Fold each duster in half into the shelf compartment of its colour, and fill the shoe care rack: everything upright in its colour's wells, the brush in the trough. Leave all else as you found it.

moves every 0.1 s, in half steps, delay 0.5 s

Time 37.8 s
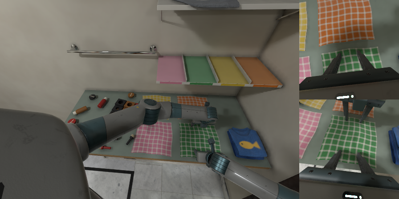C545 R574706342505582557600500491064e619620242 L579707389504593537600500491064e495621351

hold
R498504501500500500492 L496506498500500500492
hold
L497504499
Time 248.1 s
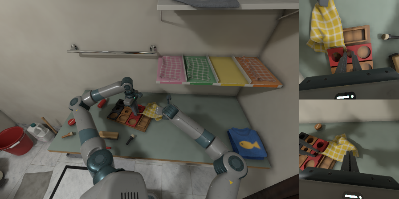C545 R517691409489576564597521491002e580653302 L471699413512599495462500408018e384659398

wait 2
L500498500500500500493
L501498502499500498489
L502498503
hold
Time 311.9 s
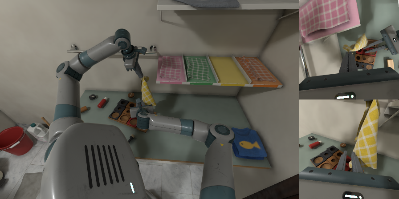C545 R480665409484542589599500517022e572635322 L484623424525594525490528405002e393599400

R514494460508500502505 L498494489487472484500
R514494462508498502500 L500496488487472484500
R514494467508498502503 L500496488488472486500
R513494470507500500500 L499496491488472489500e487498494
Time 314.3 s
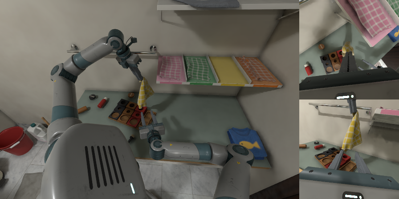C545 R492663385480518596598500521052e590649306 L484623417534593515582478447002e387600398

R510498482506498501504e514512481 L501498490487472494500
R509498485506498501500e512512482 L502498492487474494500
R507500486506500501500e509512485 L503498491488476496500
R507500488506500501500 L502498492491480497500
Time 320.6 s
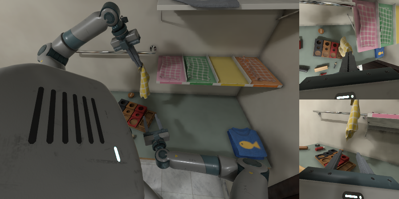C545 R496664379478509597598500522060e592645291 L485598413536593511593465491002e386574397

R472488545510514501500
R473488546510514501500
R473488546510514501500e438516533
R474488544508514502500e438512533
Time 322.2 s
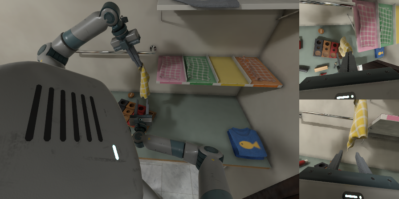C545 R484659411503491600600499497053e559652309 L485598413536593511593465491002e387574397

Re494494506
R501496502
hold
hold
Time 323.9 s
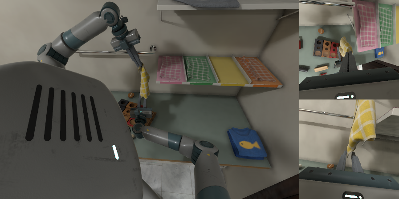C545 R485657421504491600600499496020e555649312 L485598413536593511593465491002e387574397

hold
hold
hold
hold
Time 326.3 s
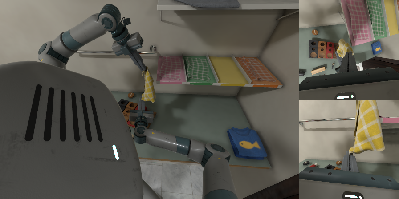C545 R484649403495506600598519503002e567649307 L492596399542590515590462478002e389572398

R510460453482494524500 L547500469512516492500
R514460462482496524500e525482498 L551504476512514492500
R514460467482496524500 L554506481512514492500
R515460468482496524500 L556506483512514492500
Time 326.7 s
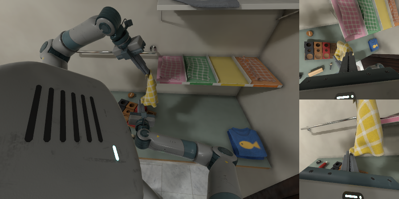C545 R483644391488515598594533506002e573649304 L496594389546587516586460470002e392570399

R515460468480496525500 L556504483513516491500
R516460470480496525500 L554504481514516493500
R516458470481496522500 L554504481514516493500
R516458470481496522500e526474500 L554506481513514494500
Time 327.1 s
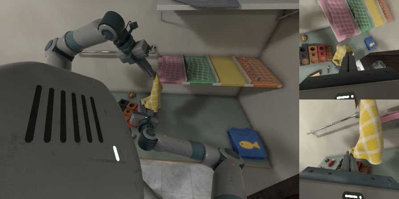C545 R485638383482524595588547505002e577646303 L504595384551584518582459459002e398570401

R515460471482496524500e525472498 L556506483512514492500
R515460471480496525500e527474497 L556506483512514492500
R515458471480496525500 L556506483513516491500
R516456470482496524500 L554506481513516491500
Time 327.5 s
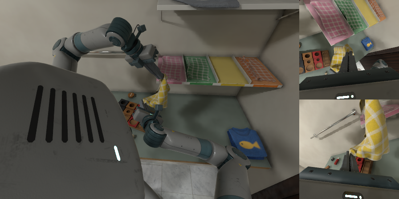C545 R487631378475532592580560501002e580643303 L514596382556581519576459449002e406571403

R515458471483496521500 L552504480512514492500e537504505
R514462474484498520500 L546502482510512493500e534504504
R510470479488498515500 L535502484508510495500
R508480483491498511500 L524502489508508497538
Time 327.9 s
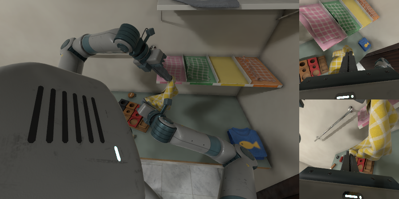C545 R490625374469538587571570495002e585639303 L523597380561577520570460440002e413572404

hold
L507498496
L502498496
hold
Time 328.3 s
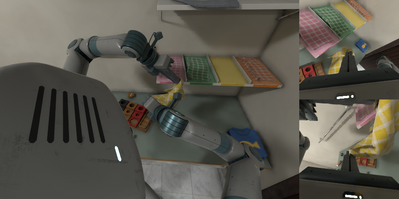C545 R492618369462542582562578489002e588635302 L532598377566573520563462432002e419573405

hold
hold
hold
hold
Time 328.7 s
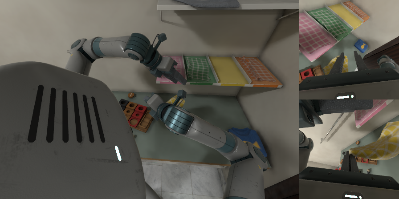C545 R493616368460544580559579487002e589635302 L534599376567572520560463429040e420573405

hold
hold
hold
hold
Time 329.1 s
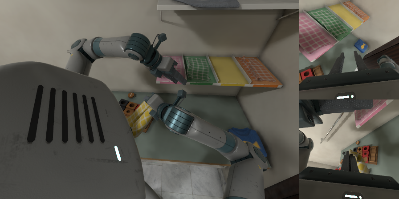C545 R493616368460544580559579487002e589635302 L534599376567572520560463429040e420573405

hold
hold
hold
hold
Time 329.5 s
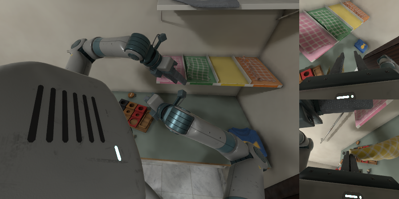C545 R493616368460544580559579487002e589635302 L534599376567572520560463429040e420573405

hold
hold
hold
hold
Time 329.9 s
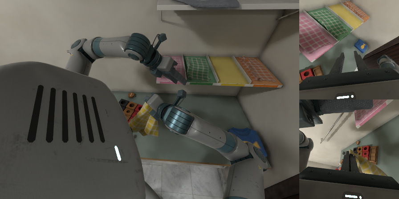C545 R493616368460544580559579487002e589635302 L534599376567572520560463429040e420573405

hold
hold
hold
hold
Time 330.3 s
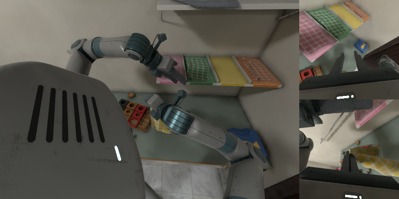C545 R493616368460544580559579487002e589635302 L534599376567572520560463429040e420573405

L494498502501502502500
L486496507503506501500
L474494515506512501500
R499498496498500501500 L464494521509518503504
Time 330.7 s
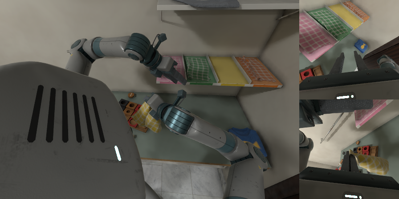C545 R493616368460544580559579487002e589635302 L534599376567572520560463429040e420573405

L452496529512522504500
R501498497498498501500 L445496534515526505500
R502498496498498501500 L442494536515528505500
L442492538515528505500
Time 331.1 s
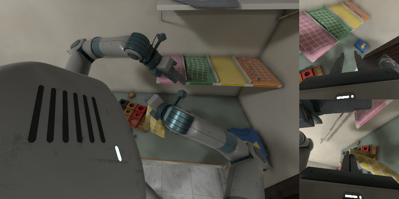C545 R493616368460544580559579487002e589635302 L533599377567572519559464428040e417574405

R503498493 L443492537515528505500
R501498494498498501500 L442492536516528506500
R501496494 L441492534516528506500
R504496495 L440496532516528506500
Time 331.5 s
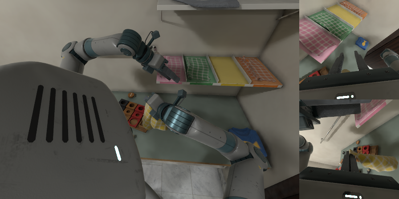C545 R493616368459544580559580486002e589634301 L524598383567572515549471418044e404577403

R507496496498500501500 L440502532517528503500
R511496495498498504500 L439510531516528502505
R517494496496498505500 L439522528512528497500
R523494499493496504500 L438534526510526493503
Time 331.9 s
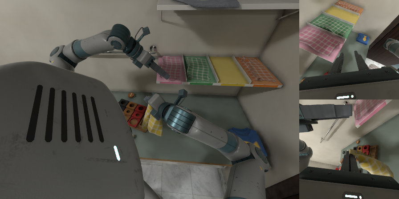C545 R494616368458545579559580486002e590634301 L514597390567573510535480409044e391580400

R526494500493496504500 L438544522508524490500
R529492500493494504500 L436552518507524488500
R531492499493494504500 L436554518507524488500
R533492500493494504500 L438554519507524488500
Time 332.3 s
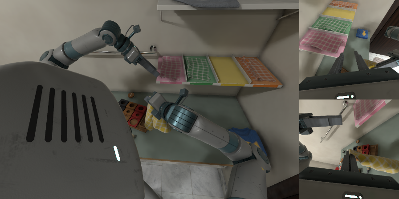C545 R495616367457545578558580485002e592634299 L504598396568574505519489402049e380583395

R533492500492496505500 L441556520507524488500
R534492501493496507500 L442560517507524488503
R534492501493496507500 L444562513506522487500
R534494501493496504500 L449566507506522487500
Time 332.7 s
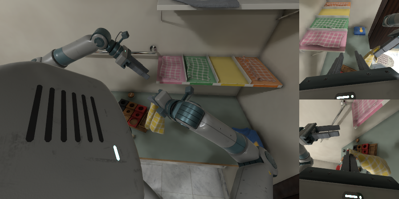C545 R499615368454547575556581483002e596632296 L493606400572569498504493400047e364589386

R533496500493496504500 L460570500503518486500
R533496500495496503500 L470576491500516486505
R534498501493496504500 L476582482497514485500
R534498501493496504500 L480584477497514485500
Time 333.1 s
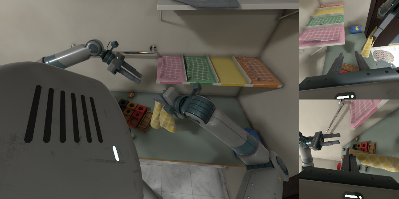C545 R505614369450549571554582481002e601631291 L483617404576564490489497401050e354591377

R536496500493496504500 L481584474496512486500
R536496500495496503500 L482582473496512486504
R533498500495496503500 L484576475496512486500
R529498500 L487570477498512487500
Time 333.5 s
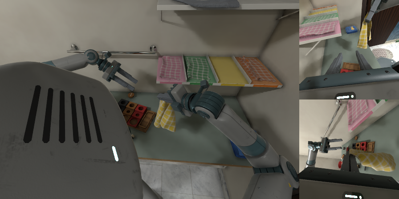C545 R510614369447551568553583480002e605630287 L476629404580557482478499402055e349591372

R523498499497498502500 L491554482498508489500
R518498498497498502500 L493536486500506493500
L496520491
hold
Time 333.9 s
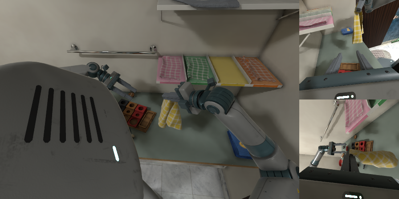C545 R517614370444552565551583477002e608629283 L473644400583550474471499404059e348592371

L499500496500500500500
hold
hold
hold
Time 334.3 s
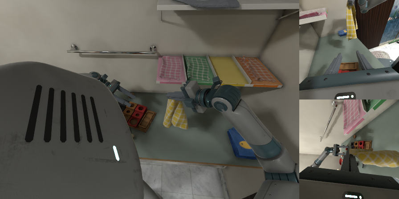C545 R520614370442553563550583476002e609629281 L471653398584544469466500406059e348594371

hold
hold
hold
hold
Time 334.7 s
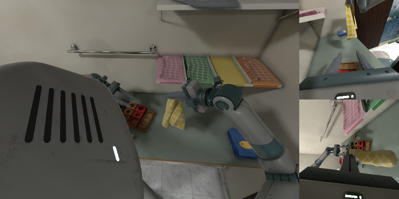C545 R521614370442553562550583476002e609628281 L471654397584544469466500406059e348595371

hold
hold
hold
hold
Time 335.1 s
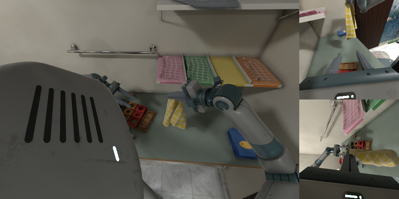C545 R521614370442553562550583476002e609628281 L471654397584544469466500406059e348594371

hold
hold
hold
hold
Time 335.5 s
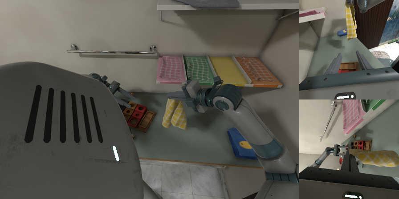C545 R521614370442553562550583476002e609628281 L471654397584544469466500406059e348594371

hold
hold
hold
hold
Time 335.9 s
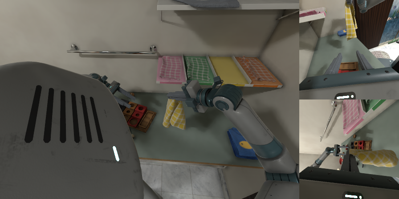C545 R521614370442553562550583476002e609628281 L471654397584544469466500406059e348594371

hold
hold
hold
hold
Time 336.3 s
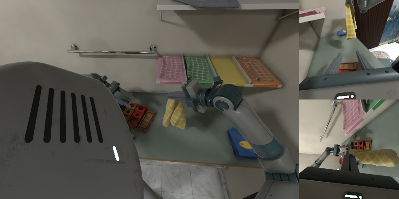C545 R521614370442553562550583476002e609629281 L471654397584544469466500406059e348594371

hold
hold
hold
hold
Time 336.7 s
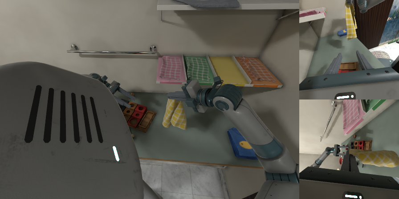C545 R521614370442553562550583476002e609629281 L471654397584544469466500406059e348594371

hold
hold
hold
hold
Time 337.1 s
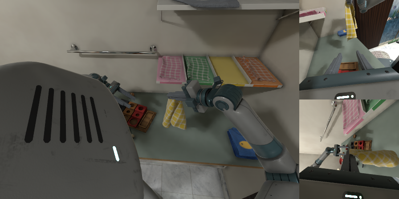C545 R521614370442553562550583476002e609628281 L471654397584544469466500406059e348594371

L505498497500502500500
R499498496500498500500 L511500498499506498500
R498500497500494500500 L519500497499510498500
R499500498500490500500 L527500497498514497503
R499498498500488500500 L536500496498516497500e544526541
R499498498500488500500e504494499 L541502497498518497496
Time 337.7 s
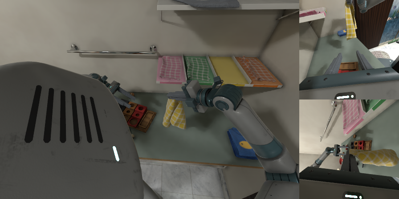C545 R521614370442553562550583476002e609628281 L471654397584544469466500406059e349595372

R498496497500486500500 L544500497497520495500
R499498496500486500500 L544500497497522495497
R501498497500486500500 L543498496497522495500
R499498498500486500500 L543498496497520495500
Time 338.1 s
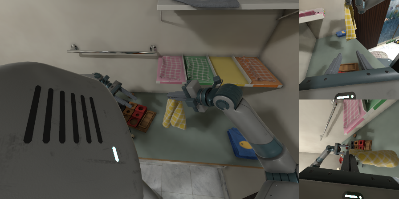C545 R520614370440553560551583478002e609628281 L474654397583542463460499408062e353598376

R499498498500486500500 L542500494498520497500
R498498497500486500500 L540502495498520497500
R499500496500486500500 L540500495497522495503
R499500496502486499500 L541500497497522495497
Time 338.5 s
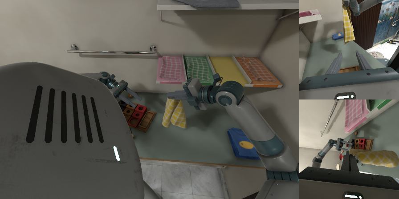C545 R520614370435553555553583482002e610627282 L481655397579539453449499414055e362603383

R499498496502486499500 L543500496497520495500
R499496496500486500500 L544500497497520495496
R499496496500486500500 L541500497497520495506
R499498496500486500500 L539500498498520497500e579538525
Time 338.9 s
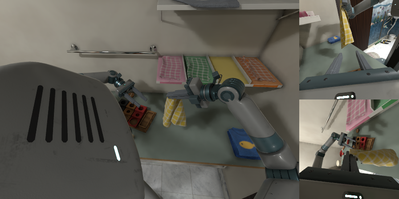C545 R520614370431553549554583486002e609627283 L488655397573536442439499421055e372608390

R498500497500488500500 L537500497498520497500e576534522
R498498497500488500500 L534500497498518497500
L527498497498514497500
R499498496500494500500 L519498497499508498503e544522509
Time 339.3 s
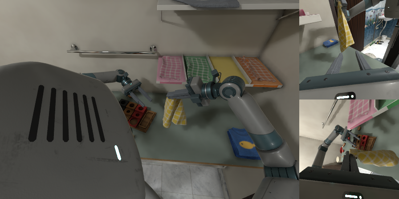C545 R520614370427553543555583491002e608627284 L496655397567532433429499429051e385613395

L511498495
L505498497500502500496
hold
L501498497
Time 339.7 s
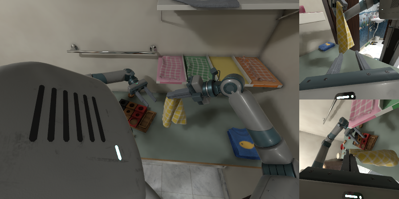C545 R519614370424553538556583495002e607626286 L502656397559530425421500438051e396618398

hold
hold
hold
hold
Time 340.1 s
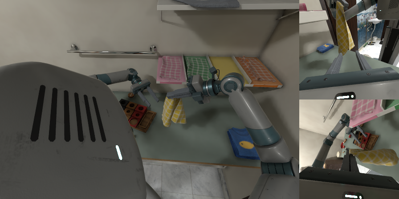C545 R519614370424553536556583496002e607626286 L504656397557529423420500441050e398620398

hold
hold
hold
hold
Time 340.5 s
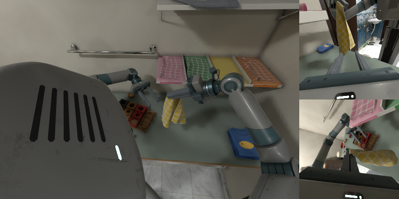C545 R519614370424553536556583496002e607626286 L504656397557529423419500441050e398620398

hold
hold
hold
hold
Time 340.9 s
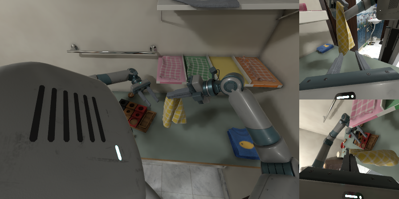C545 R519614370424553536556583496002e607626286 L504656397557529423419500441050e398620398

hold
hold
hold
hold
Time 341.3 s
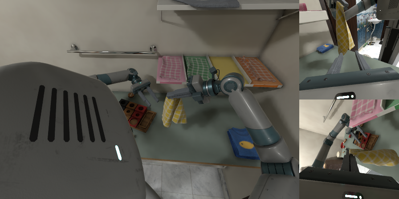C545 R519614370424553536556583496002e607626286 L504656397557529423419500441050e398620398

hold
hold
hold
hold
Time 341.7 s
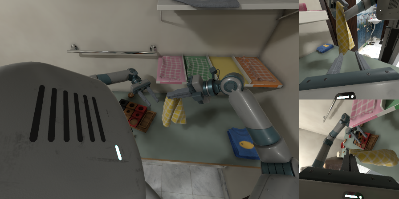C545 R519614370424553536556583496002e607626286 L504656397557529423419500441050e398620398

hold
hold
hold
hold
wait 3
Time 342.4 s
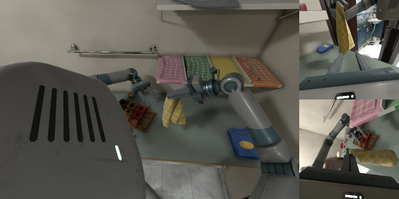C545 R519614370424553536556583496002e607626286 L504656397557529423419500441050e398620398

hold
hold
L503500493500500500503
L507502488500502500500
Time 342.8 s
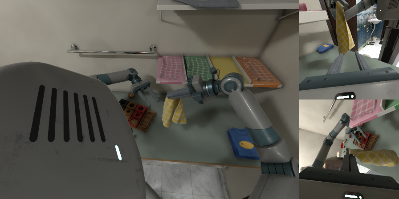C545 R519614370424553536556583496002e607626286 L504656397557529423419500441050e398620398

L513506480500504500494
L517508472499506498493
L520512465499508498500
L522514461499510498500
L525514457500510500500
L525514455500508500497e528512503
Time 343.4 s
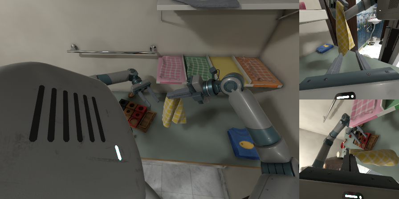C545 R519614370424553536556583496002e607626286 L505656396556529422419500441047e399620398

L525514455e520510501
L526512456e514510500
L526510456e513512498
L526510456502500499497e513512498
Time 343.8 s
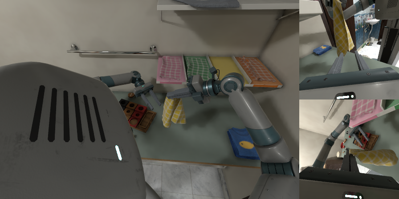C545 R519614370424553536556583496002e607626286 L508659390552528419416500446046e403623398

L525508457
L521508460
L516504470500500500500
L512502478
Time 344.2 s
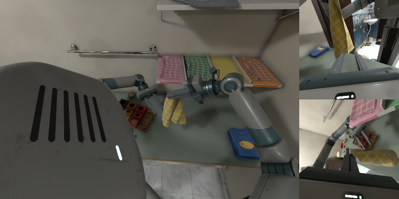C545 R519614370424553536556583496002e607627286 L513662383550528418415500448043e405625398

hold
hold
L501498494
L499498496500500500487
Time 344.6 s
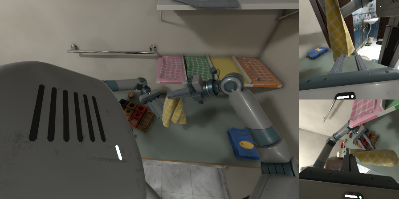C545 R519614370424553536556583496002e607626286 L517663376550528418415500448040e406627398

hold
hold
hold
L501498497
hold
